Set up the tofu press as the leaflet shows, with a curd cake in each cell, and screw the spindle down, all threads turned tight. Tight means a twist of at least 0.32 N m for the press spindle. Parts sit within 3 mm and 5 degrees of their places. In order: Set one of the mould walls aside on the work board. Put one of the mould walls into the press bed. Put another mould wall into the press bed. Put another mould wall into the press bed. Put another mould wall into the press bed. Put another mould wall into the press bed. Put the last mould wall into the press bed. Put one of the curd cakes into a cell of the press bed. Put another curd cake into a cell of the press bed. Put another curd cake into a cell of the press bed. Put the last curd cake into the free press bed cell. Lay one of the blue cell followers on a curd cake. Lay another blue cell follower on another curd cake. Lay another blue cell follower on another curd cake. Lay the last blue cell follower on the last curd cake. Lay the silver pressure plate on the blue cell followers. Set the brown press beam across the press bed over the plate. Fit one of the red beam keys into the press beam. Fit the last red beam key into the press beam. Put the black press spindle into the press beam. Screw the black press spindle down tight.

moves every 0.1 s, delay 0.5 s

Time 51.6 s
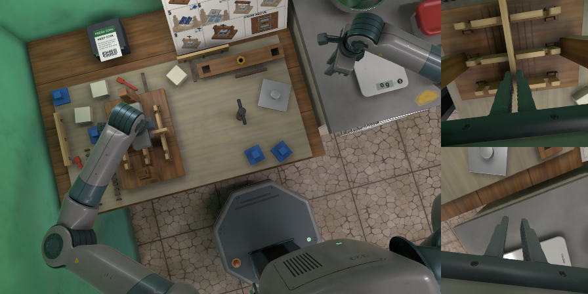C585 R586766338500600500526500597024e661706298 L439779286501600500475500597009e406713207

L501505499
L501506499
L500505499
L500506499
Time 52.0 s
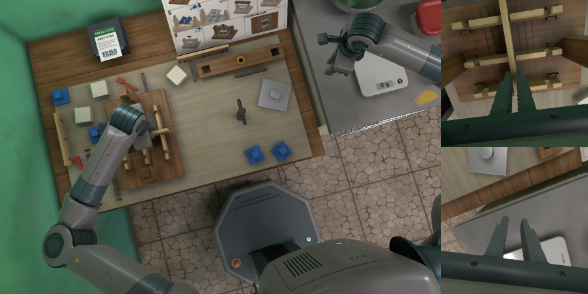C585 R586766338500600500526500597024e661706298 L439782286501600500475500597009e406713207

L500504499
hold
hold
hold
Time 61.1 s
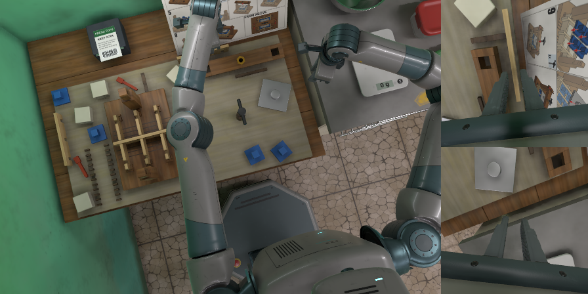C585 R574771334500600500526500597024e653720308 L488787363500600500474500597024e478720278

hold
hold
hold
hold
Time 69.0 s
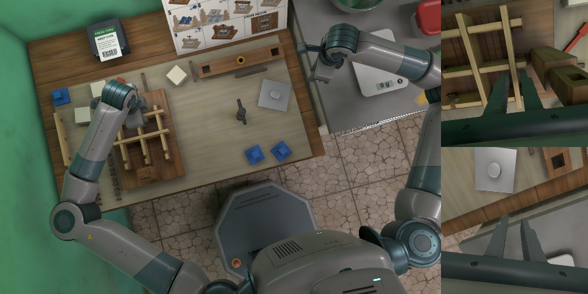C585 R574772334500600500526500597024e653721308 L432784302501600500476500597022e404724222

L440508475500539501504
L440508475501539501500
L440508475501539501500
L440508475500539500500
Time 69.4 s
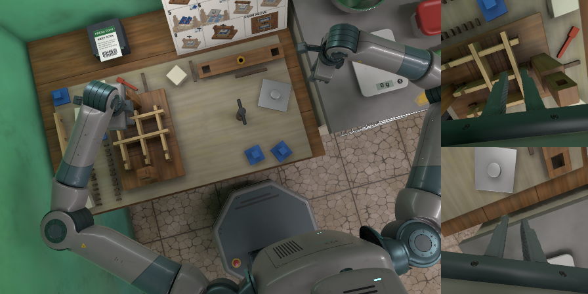C585 R574771334500600500526500597024e653720308 L422775298501600500498500600025e401719216

L440508476500539501503e496498484
L440508476500539501500e497498487
L442508477501538501500e497496491
L445507477501536501500
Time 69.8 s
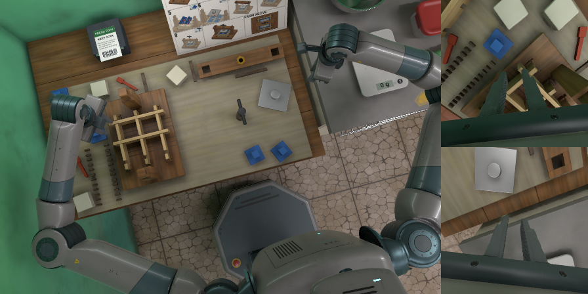C585 R573772334500600500526500597024e653720308 L401778290501600500541500591029e397719205

L454505481501531501500
L465504484500524501500
L478502490500515501505
L489500494500508501500
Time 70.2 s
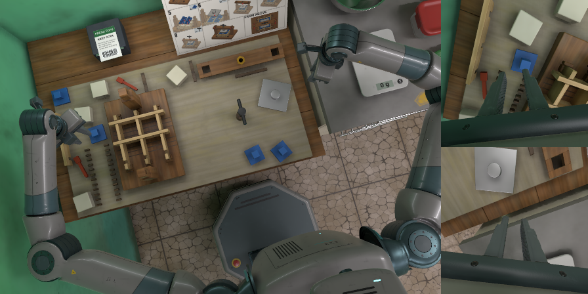C585 R573771334500600500526500597024e653720308 L381781283501600500577499564032e395718198

L497499498500503501497
hold
hold
hold
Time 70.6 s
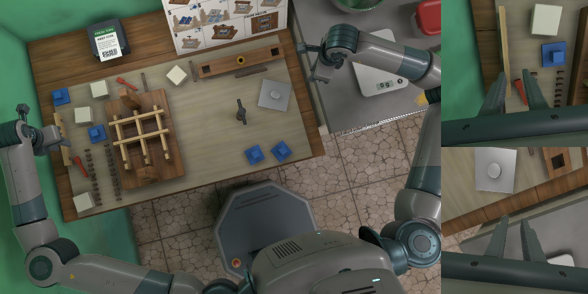C585 R573771334501600500526500597024e653721308 L364783276502600500595498532032e394718196

hold
hold
hold
L502498499
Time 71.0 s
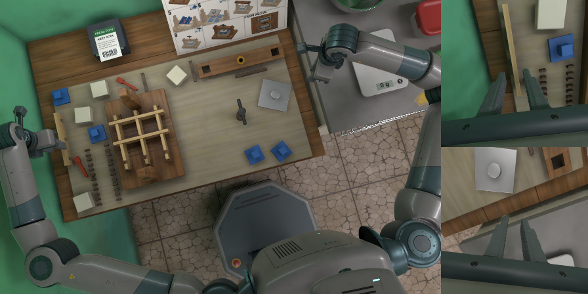C585 R573771334501600500526500597024e653721308 L361784275501600500597499525034e394718196

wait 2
L503508499
L503518499500499501500
L503524499
L502521499
L502513499
hold
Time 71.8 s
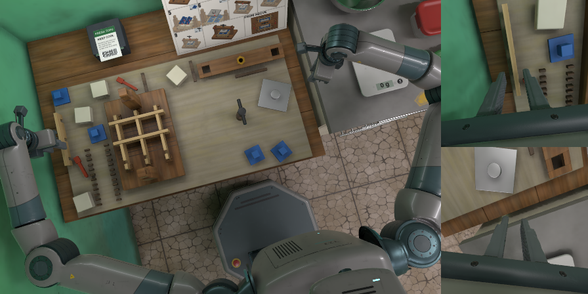C585 R573771334501600500526500597024e653721308 L361784275501600500597499525034e394718196

hold
L501498499500500500466
hold
hold
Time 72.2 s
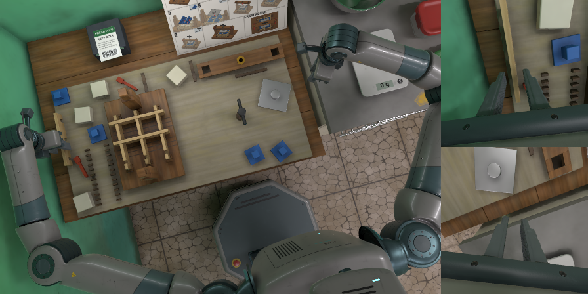C585 R573771334501600500526500597024e653721308 L362791275500600500597500526034e394720196

hold
hold
hold
L503486499500501500500
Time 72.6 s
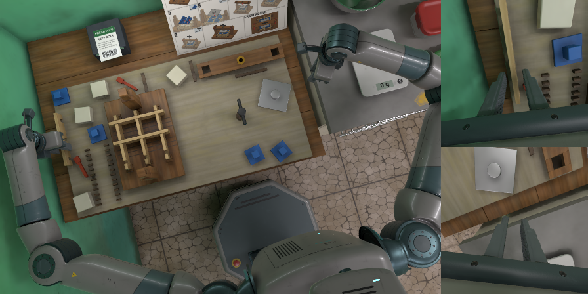C585 R573771334501600500526500597024e653721308 L362792275500600500597500526033e394721195

L506473499500503500500
L516456498501510501500
L528449495500518500500
L544453492500530500500
L557462490500539500500e496486484
L567474490500546500500
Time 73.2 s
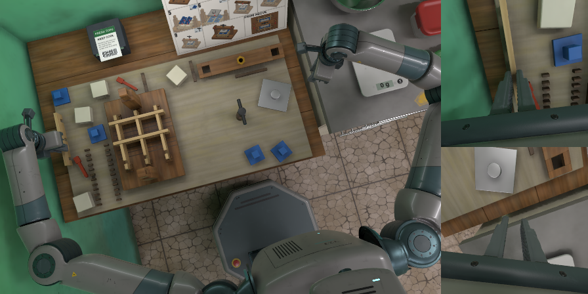C585 R573772334501600500526500597024e653721308 L362792275500600500597500526009e394721196

L572482489499549499500
L574487489499550499500
L574488488499551499500
L574489488499551499500
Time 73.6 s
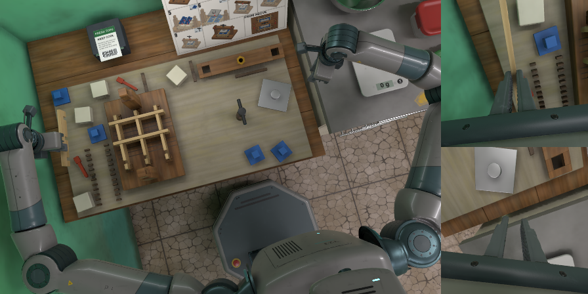C585 R573771334501600500526500597024e653721308 L369777274499600500600500508009e393716191

L573489488499551499500
L570495489499548499500
L564502490499543499500e502500514
L547512492499531499500
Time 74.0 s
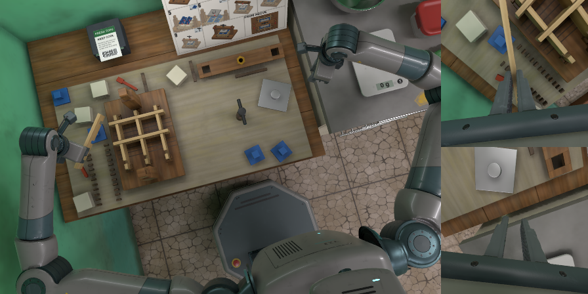C585 R574771334501600500526500597024e653721308 L391770270499600501590501456009e392713185

L528518495499519499500
L512516498
hold
hold
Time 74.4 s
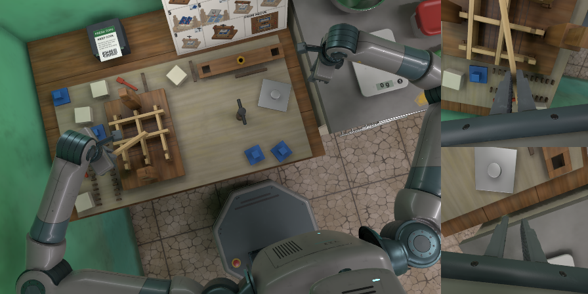C585 R573771334501600500526500597024e653721308 L414767267499600501551502414009e392713185

hold
hold
L502499498
L502500498500499500500
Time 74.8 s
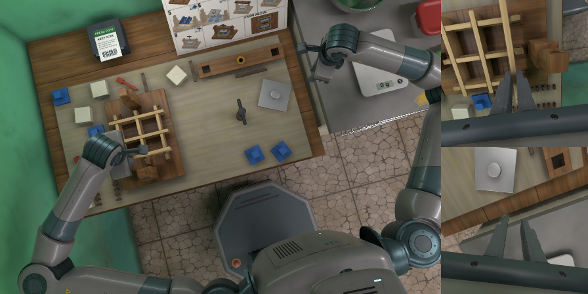C585 R574772334500600500526500597024e653720308 L426772265499600500525500403009e392714188

L502502498
L502504498
L502505499
L501505499
L501505499
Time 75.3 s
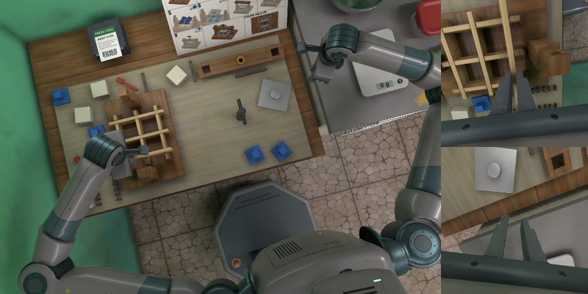C585 R574772334500600500526500597024e653720308 L427772265499600500524500403009e392715188

L501506499
L501506499
L501506499
L501505499
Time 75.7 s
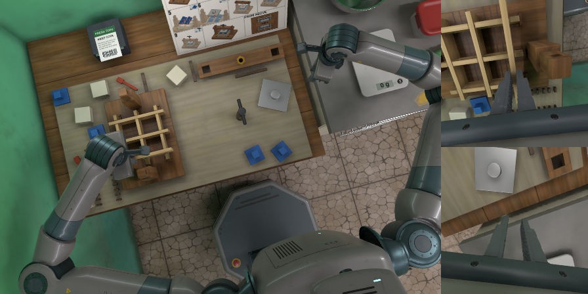C585 R574772334500600500526500597024e653720308 L427774265500600500525500403009e392715187

L501505499
L501505499
L501506499
L501506499
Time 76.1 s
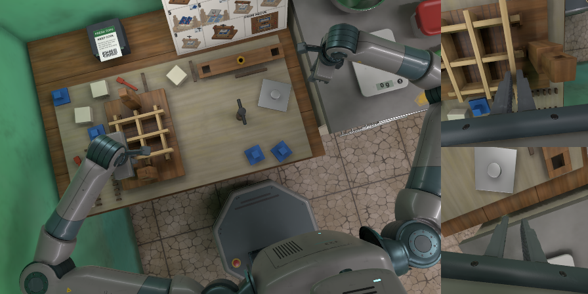C585 R574772334500600500526500597024e653720308 L427776265499600500525500403009e392716187

L501506500
L501505500
L501505500
L501505499
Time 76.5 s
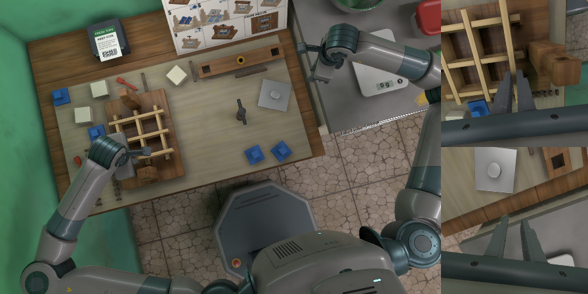C585 R574772334500600500526500597024e653720308 L427779265500600500525500403009e392717187

L501506499
L501506499
L501505499
L501505499
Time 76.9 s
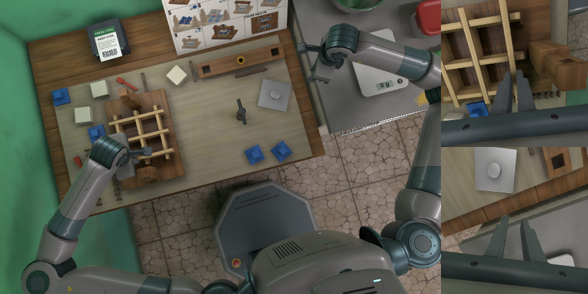C585 R573772334500600500526500597024e653720308 L427781265499600500525500403009e392718187

L501505499
L501505499
hold
hold
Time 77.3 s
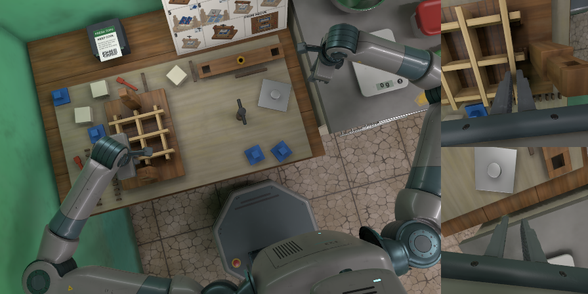C585 R573772334500600500526500597024e653720308 L427783265500600500525500403009e392718187

L501499499
hold
hold
hold
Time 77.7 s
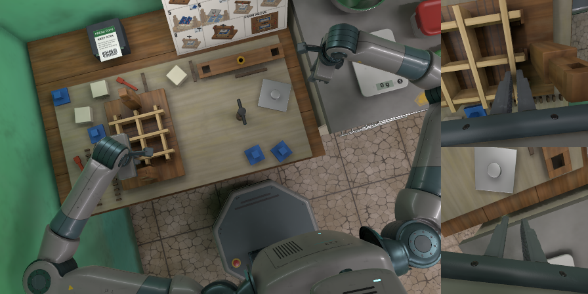C585 R574771334500600500526500597024e653720308 L427785265499600500525500403009e393719187

L501499499500500500515
L501499499500500500513
hold
hold
L501498500
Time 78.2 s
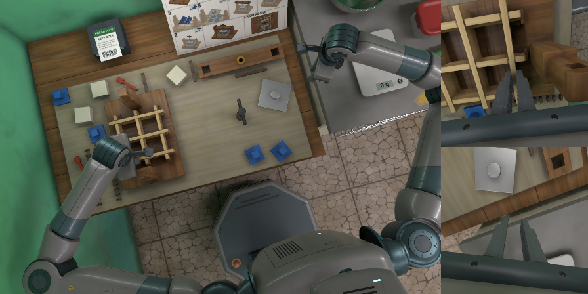C585 R574772334501600500526500597024e653721308 L427785265500600500525500403009e393719187

L500491500
L498481502501500500508
L488473509501501500500
L476470519500502500510
L463478529500503500500
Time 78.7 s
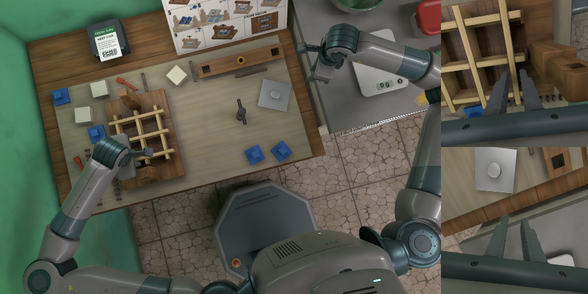C585 R574772334500600500526500597024e653720308 L427785265500600500525500403022e393719187

L455492536500503500509
L450503540500504500500
L449508541500504501510
L448510540500504501500
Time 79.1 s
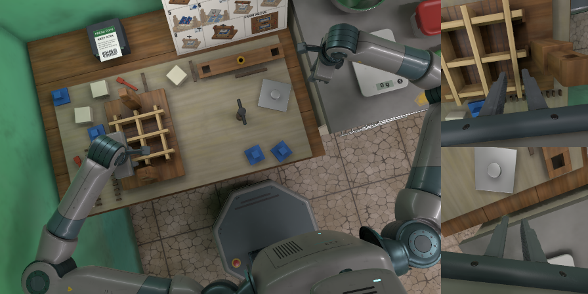C585 R574771334500600500526500597024e653720308 L425779266500600501525501403039e392718187

L448510540501504501509e510501537
L448510540501504501500
L448510541501504502508
L450510539501503502500
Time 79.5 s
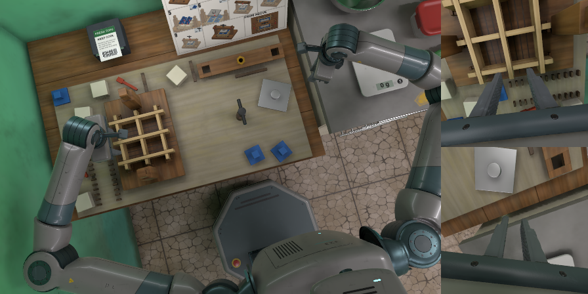C585 R574772334501600500526500597024e653720308 L412776277501600500522500402048e394717194

L454511537501503502500
L465513527
L478516517501502502500
L490513507
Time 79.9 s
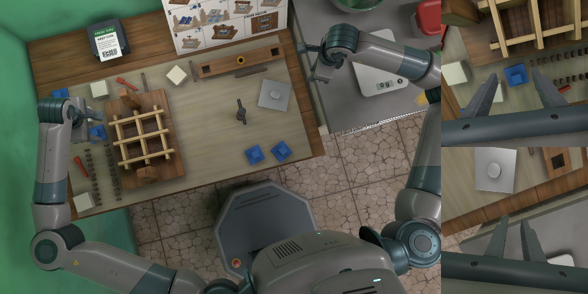C585 R573771334501600500526500597024e653720308 L393780292502600499516499401075e397718205

L496508502501501502504
hold
hold
L501498499500500500497
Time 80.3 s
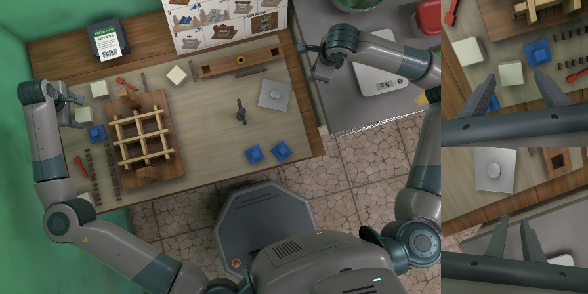C585 R573772334501600500526500597024e653720308 L378784304502600500513499401075e403718221

hold
hold
hold
L501509499
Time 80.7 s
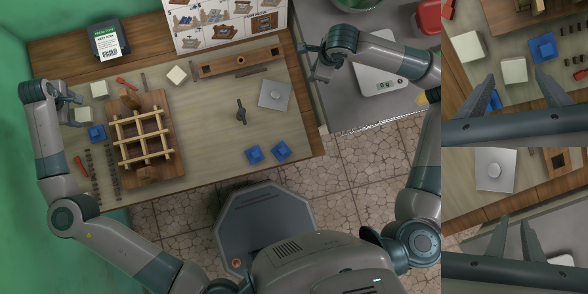C585 R573771334500600500526500597024e653720308 L376787305500600500512500401079e405720224

L501518499
L501523498500499501500
L501520499
L501512499
L501505499
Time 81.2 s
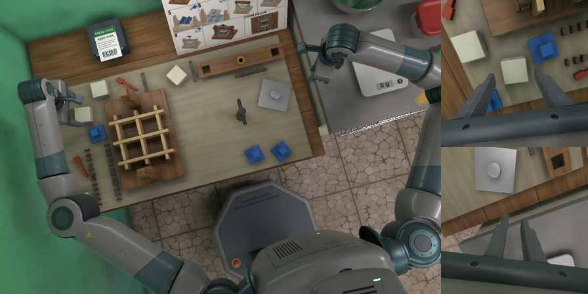C585 R574772334500600500526500597024e653720308 L376787305500600500512500401076e405720224

hold
L501499499500501500475
hold
hold
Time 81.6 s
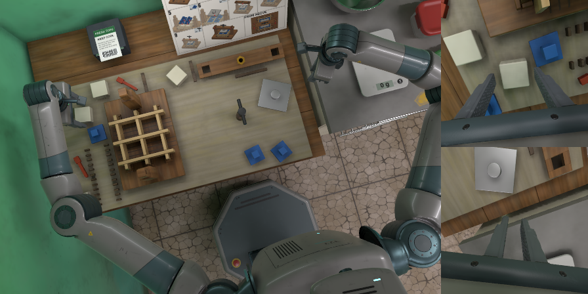C585 R573772334501600500526500597024e653720308 L376794305500600500513500401076e405723224

hold
hold
hold
L502488498
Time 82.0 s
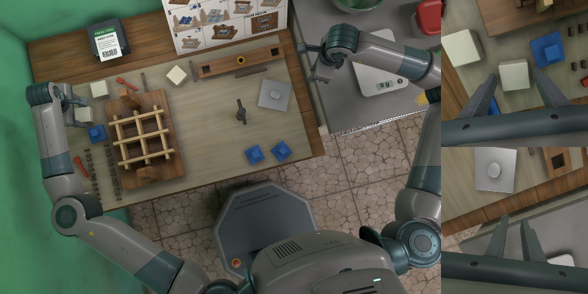C585 R574771334500600500526500597024e653720308 L376795305500600500513500401056e405724224

L505475498500499500500
L512459495e495482494
L521450492500498500500e492477489
L534451487500497500500
L546458484500496499500
L556469480500496499500
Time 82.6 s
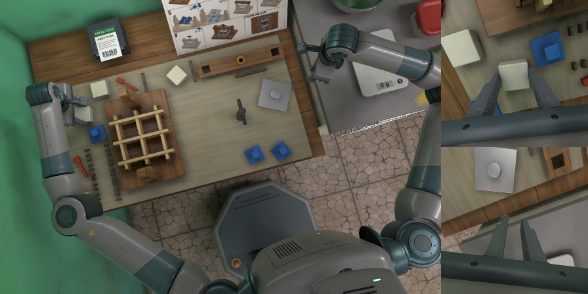C585 R573772334501600500526500597024e653720308 L376795305500600500512500401055e405724224

L561477478500495499500
L564482477500495499500
L564485478499495499500
L561492479499495498500
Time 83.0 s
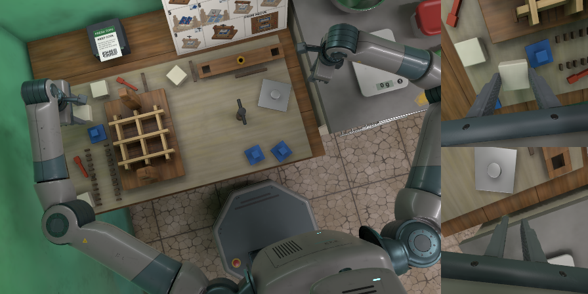C585 R573772334501600500526500597024e653721308 L380783304499600501514501401055e402717219

L555501481499496498500
L539511487499497498500
L522516492
L509513497
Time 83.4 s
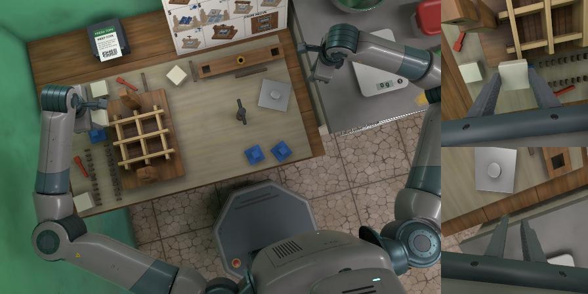C585 R574771334500600500526500597024e653721308 L400772297499600501520502402055e398715211

L503507498500499500500
hold
hold
hold
